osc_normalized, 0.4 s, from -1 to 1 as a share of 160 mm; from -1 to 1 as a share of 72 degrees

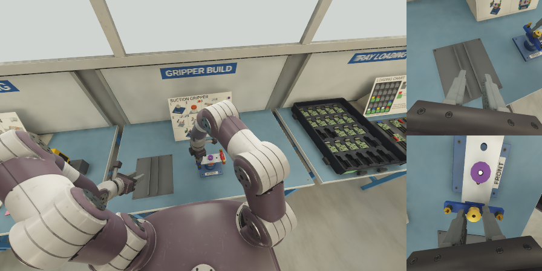R 436 -44 128, 1 2 -100, -95 -32 -2, 31. L 341 256 200, 58 -31 -75, -48 -88 -1, 32. Base. Camera 16 -9 892, 60 -9 -80, -15 -99 0

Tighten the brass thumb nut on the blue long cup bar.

[0.002, 0.001, -0.001, -0.001, 0.000, -0.055, 0.99, 0.000, 0.000, 0.000, 0.000, 0.000, 0.000, 0.32, 0.000, 0.000, 0.000]
